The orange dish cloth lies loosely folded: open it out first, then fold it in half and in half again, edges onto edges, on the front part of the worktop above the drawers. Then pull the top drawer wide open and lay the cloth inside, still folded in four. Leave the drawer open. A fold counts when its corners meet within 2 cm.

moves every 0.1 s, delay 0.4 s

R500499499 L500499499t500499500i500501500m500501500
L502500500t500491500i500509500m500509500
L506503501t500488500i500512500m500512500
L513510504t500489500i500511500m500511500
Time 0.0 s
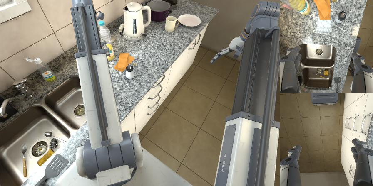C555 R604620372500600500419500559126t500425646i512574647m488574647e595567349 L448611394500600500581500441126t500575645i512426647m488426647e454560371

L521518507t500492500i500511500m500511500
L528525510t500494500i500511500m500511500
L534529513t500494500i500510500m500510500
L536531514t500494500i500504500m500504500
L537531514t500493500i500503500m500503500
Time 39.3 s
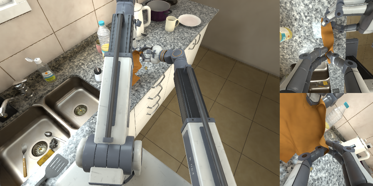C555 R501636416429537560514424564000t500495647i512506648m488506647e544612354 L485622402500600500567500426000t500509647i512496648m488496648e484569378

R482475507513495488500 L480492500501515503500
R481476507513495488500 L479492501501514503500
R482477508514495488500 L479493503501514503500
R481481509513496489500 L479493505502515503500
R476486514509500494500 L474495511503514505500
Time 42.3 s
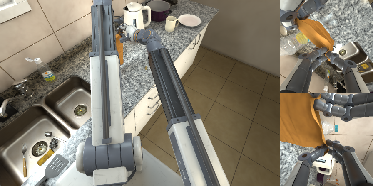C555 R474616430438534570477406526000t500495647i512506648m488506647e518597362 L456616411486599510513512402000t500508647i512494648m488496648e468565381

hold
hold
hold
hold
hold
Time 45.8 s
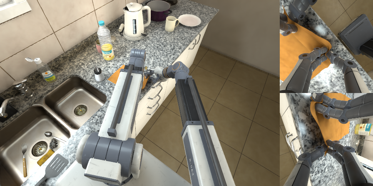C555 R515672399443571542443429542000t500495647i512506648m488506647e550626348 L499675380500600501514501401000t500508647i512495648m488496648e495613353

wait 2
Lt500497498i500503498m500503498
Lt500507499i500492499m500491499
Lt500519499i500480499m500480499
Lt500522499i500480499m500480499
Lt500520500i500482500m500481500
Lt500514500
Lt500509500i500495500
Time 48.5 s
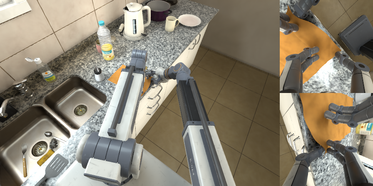C555 R516673398443571542443429542009t500487646i512512647m488512646e550627347 L499671379500600502515502401042t500531646i512472647m488472647e495610352

R507488493495506499500 L484489513499504500500t500495500
R504490495492510498500m500502500 L485492513499506500500t500499500i500501500m500501500
R501492497490513498500 L486494512500508501500t500497499i500503499m500503499
R500493498488515498500 L486496512500508501500t500498500i500501500m500501500
R500492498488515498500 L487497512500508500500t500497500i500502500m500502500
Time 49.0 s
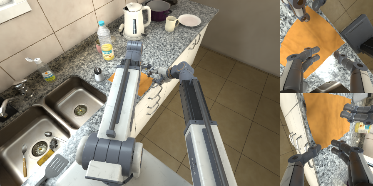C555 R520668396445572542445431547027t500477645i512521647m488521646e552622344 L493664384501600502512502401032t500526645i512477647m488477647e490604357

R501492498488515497500 L487497513500508500500t500498500i500502500
R501493498489515497500 L487497512500509500500t500500501i500499500m500500501
R500493498488514497500 L487497512500509501500i500499500m500499500
R499494497488514498500 L487497513499508501500
R499494498488515498500 L488498513499508500500
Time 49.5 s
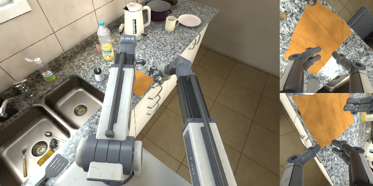C555 R521665395457581540455443569028t500477645i512522647m488522646e548616345 L486662390501600501500501400027t500523645i512479646m488479646e486603363

R498495498489515497500 L488498513500509500500t500500499
R497495498490515497500 L489499512500509500500
R496496497491516498500 L491500512500508500500
R494497496491517498500 L492501511500508500500
R492499495492517497500 L493501510501509500500
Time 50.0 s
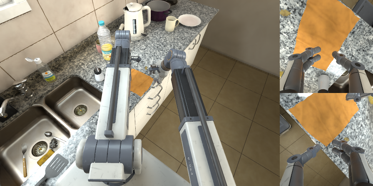C555 R521663394470590531474461588028t500477645i512522647m488522646e542609349 L480662397500600500485500401028t500523646i512478646m488478646e481602371

R490500495493517497500 L493501509501509500500
R489501495493517497500 L493501509501509500500
R490502495493517497500 L494501510501509500500
R490502496493517498500 L494502510501509500500
R490502495493517498500 L494502510500508500500
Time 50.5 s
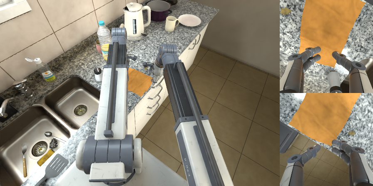C555 R518663392483596524502476597028t500477645i512522647m488522646e531605352 L475663403500600500469500405028t500523645i512478646m488478646e476603378

R489502496492517497500 L494502510500508500500
R489502495492517497500 L494502511500509500500
R490502496493517497500 L494502511501509500500
R490501495493517498500 L495502510501509500500
R490501496493516498500 L495502509501508500500
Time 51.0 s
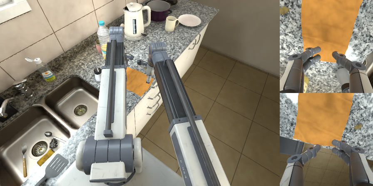C555 R514664390492598516527487595028t500477645i512522647m488522646e524605355 L472664408501600500456501410028t500523645i512478647m488478646e474604382

R492501497494513498500 L496502508500506500500
R494501497496510498500 L497501506500505500500
R497500497498506499500 L498500502
R499499498499503500500 L499499500
hold
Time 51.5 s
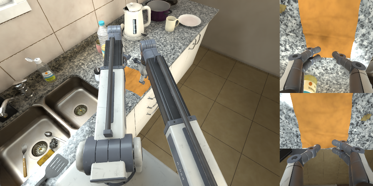C555 R508666388500600503555497584028t500477645i512522647m488522646e514606362 L469666415501600501443501418028t500523645i512478647m488478646e471605388

hold
hold
hold
hold
L501498499
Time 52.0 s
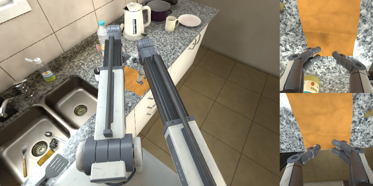C555 R507666388501600501560498580028t500477645i512522647m488522646e512606363 L468667416501600501441501419028t500523645i512478647m488478646e470606389

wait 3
R501506499500497500500 L499505496501497500500
R502513499500494500500 L497513493501494500500
R502518499500492500500 L495518491500493500500
R502517499500493500500 L495517493500493500500
R502515498 L498514495
R501510499501498500500 L500509497
L501504498
L500501499
